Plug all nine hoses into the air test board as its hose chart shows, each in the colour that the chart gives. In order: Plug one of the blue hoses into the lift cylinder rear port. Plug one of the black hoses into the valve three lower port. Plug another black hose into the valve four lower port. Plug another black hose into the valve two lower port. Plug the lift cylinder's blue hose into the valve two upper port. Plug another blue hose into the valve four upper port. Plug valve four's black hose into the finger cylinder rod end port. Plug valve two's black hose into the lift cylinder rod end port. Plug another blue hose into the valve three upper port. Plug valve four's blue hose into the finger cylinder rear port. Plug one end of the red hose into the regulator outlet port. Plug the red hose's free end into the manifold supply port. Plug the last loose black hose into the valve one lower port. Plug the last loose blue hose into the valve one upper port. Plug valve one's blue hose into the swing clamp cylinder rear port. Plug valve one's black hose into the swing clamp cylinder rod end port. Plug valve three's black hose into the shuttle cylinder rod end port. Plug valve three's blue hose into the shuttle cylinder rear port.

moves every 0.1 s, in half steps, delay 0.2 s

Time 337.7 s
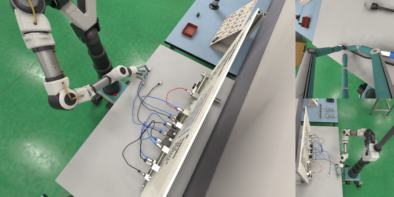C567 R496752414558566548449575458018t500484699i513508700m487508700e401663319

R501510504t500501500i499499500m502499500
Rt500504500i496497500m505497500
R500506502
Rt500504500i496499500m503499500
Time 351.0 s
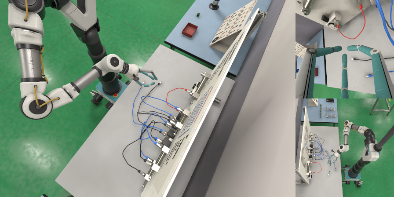C567 R508706369576565507436576493018t500484699i513507699m487507699e387644304

R504594529500474502500
R504592527502474500500
R504592525500474500500
R504592525500476500500
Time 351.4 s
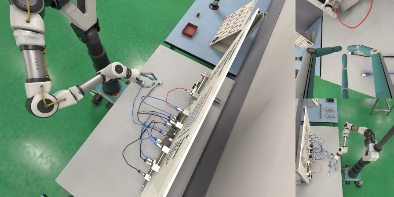C567 R508721376573565519437576483018t500484699i513507699m487507699e389649306

R504592525500476502500
R505586523500478502500
R505568519500482500500
R502548514500486500500
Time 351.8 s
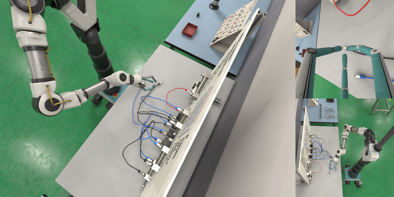C567 R509737380570565529440576475018t500484699i513507699m487507699e391654310

R501526510
hold
hold
hold
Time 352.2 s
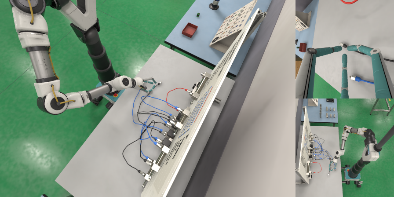C567 R509745383568565534442576470018t500484699i513507699m487507699e394657312

hold
R505506507
R512514512500498500500
R520526517
R525532520500496500500
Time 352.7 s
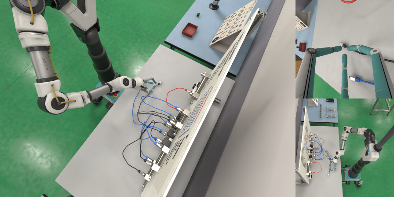C567 R510746383567565534442576470018t500484699i513507699m487507699e394658313

R525538520
R525536520500496502500
R516532514
R511522510
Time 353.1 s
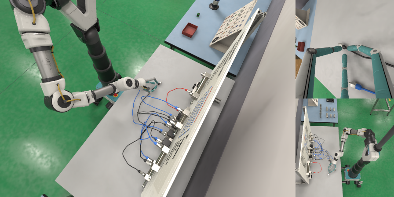C567 R514751386567565536442576469018t500484699i513507699m487507699e398661316

R503514505
R501506504t500502500i498499500m502499500
R500504502498500500500t500505500i496498500m504498500
R500506502i496499500
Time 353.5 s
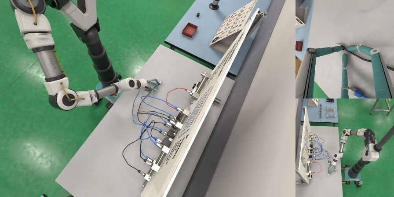C567 R516755387566566537442575469018t500484699i513507699m487507699e401663319

Rt500501500i500501500m500501500
R498506502t500505498i493497498m506497498
Rt500511496i485493495m514493495
Rt500516494i480490492m520490492
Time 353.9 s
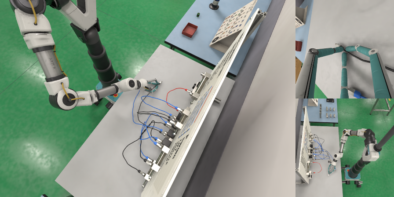C567 R516756387566566536442575468009t500489699i510504699m490504699e401664319

Rt500514495i481491492m520491492
Rt500515494i481490491m521490491
Rt500516494i480490490m522490490
hold
hold
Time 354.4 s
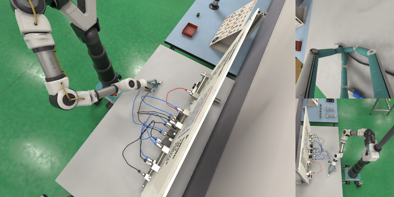C567 R515756387566566536442575468000t500493698i505501698m493501698e401664320

hold
R500492502
R500482502500502500500
R500458502500510500500
R500432500500518498500i480489490
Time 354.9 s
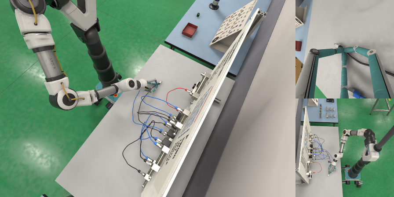C567 R515756387566566536442575468000t500494698i505502698m494502698e401664320

R498406498500530498500t500515494
R499390494498538498500
R498384488498544498500e471494490
R499386482498546498500
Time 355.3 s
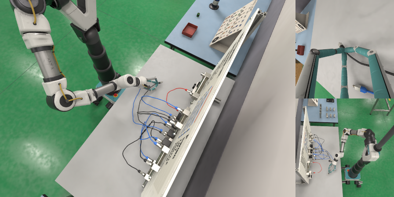C567 R516747386569566531440575473000t500494698i504502698m494502698e399662317

R499390478500548498500
R500392474501550496500
R502394474499550496500
R506396473498550498500
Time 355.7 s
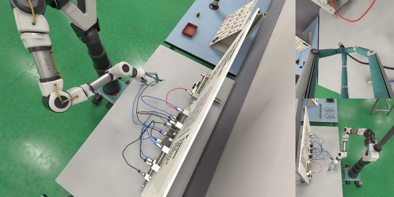C567 R516729382575565512436576489000t500495697i504502698m494502698e396661316

R515400466498550498500
R524408459498550498500
R535414453498550498500
R544416448498548498500
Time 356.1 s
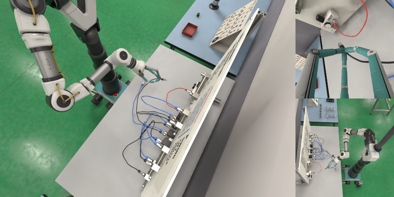C567 R517712375576564491436577507000t500495697i504502698m494502697e399663318

R548422446498546498500
R550432449498542498500
R549446453498536498500
R551462457498528500500
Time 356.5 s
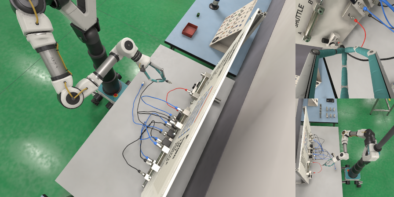C567 R523698365572563470442578524000t500495697i505502698m495502697e409665323

R550476461498520500500
R552482463500514500500
R549488467500510500500
R547490468500508498500
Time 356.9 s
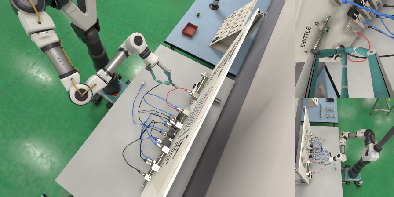C567 R531691356566563458447578533000t500495697i505502698m495502697e419664326

R538492477498506498500
R527494484
R515496492500504500500
R507496497500502500500
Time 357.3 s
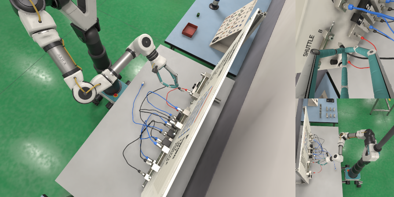C567 R538690350564562455449578536000t500495697i505502698m495502697e424662327

hold
hold
hold
hold
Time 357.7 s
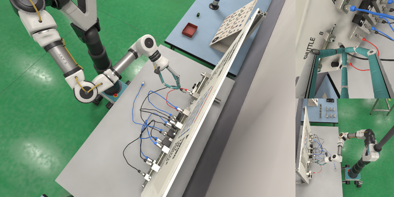C567 R540690349563562454450578536000t500495697i505502698m495502697e425661327

R506492501
R510488499
R514482498
R517482496
R519484497
R517490496
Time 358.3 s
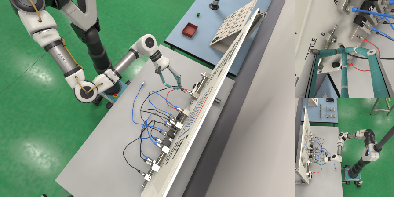C567 R542688348563562454450578536000t500495697i505502698m495502697e426660327

R515496496497500495500
R511502495493500491500
R507508497488500482500
R502514498487498478500
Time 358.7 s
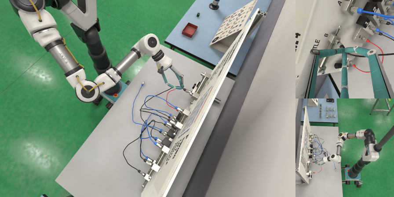C567 R545687347563562453450579536000t500495697i505502698m495502697e428659328

R502516498485498476500
R502516498487498478500
hold
hold
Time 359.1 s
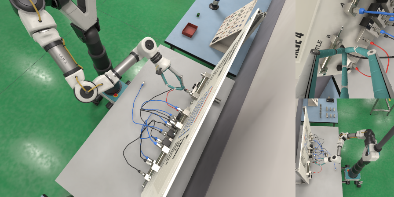C567 R545688346569552450458586531000t500495697i505502698m495502697e425661328

R504502501
hold
R504500501498500500500
hold
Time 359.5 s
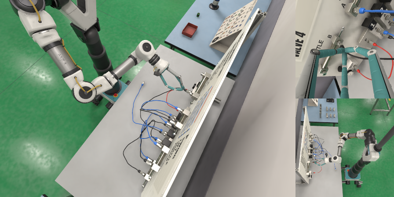C567 R546689346573545449464589527000t500495697i505502698m495502697e423663328

hold
R507500497
R511502494
R516502490
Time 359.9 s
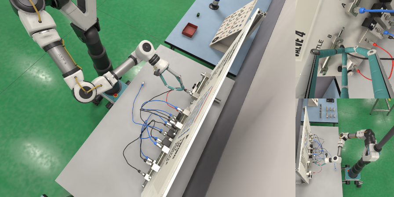C567 R546689346573545448464589527000t500495697i505502698m495502697e423663328

R518500488
R520496485
R523496483
R523494483
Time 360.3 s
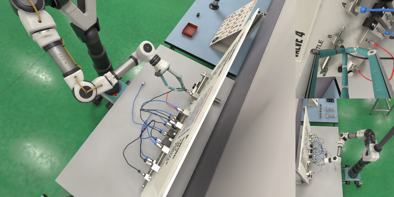C567 R547689346573545449464589527000t500496697i504504698m495503697e423663328

R523494481
hold
hold
R519496482
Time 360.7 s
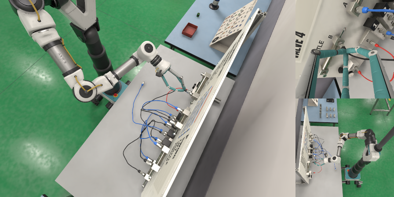C567 R548689345573546449463589527000t500499695i505507698m495507698e424662328

hold
Rt500508497i481485491m518485492
Rt500509497i480484490m519484491
R511494494i479484490
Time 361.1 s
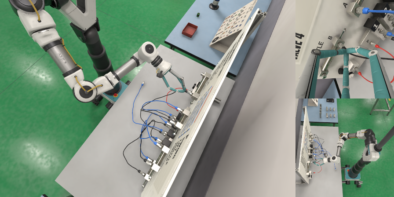C567 R549689344573546449463589527000t500500695i505507698m496507697e424662328

R507494497
R500494502
R493496505
R489496508m520484490
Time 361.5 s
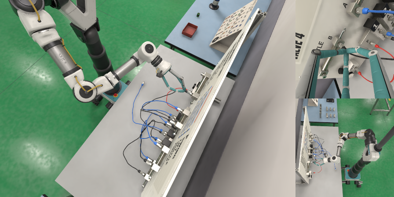C567 R548689344573546449463589527000t500500695i505507698m496507697e424662328

R486496512t500510496
R486494512i479485489m520485490
hold
Rt500512495
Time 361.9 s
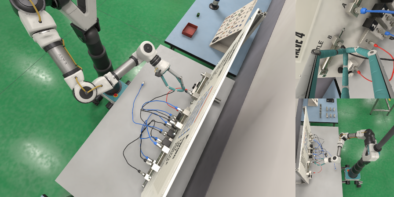C567 R547689345573545448463589527000t500498696i505505698m496505698e423663328

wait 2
Rt500511495i481488490m519488490
R497496506t500503499i491494495m509493496
Rt500492502i503501500m496501500
R499496504t500488503i508504501m491504501
Ri509505501m490505502
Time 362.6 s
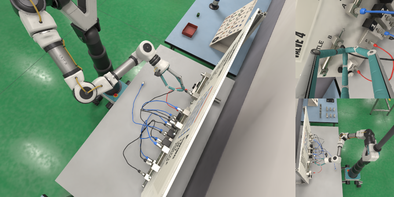C567 R546689345573545448464589527000t500497697i505503698m496504698e423663328

R499498504i507505501
Ri502502500m498501500
Ri499500500m501500500
hold
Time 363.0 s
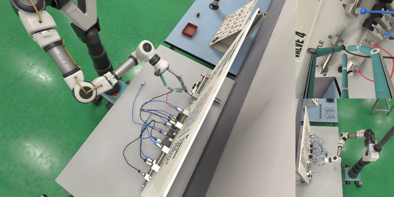C567 R546688346573545448464589527019t500485700i514508700m486508700e423663328

hold
R493492505
R486486510
R473476520500496500500
R457474534500492502500
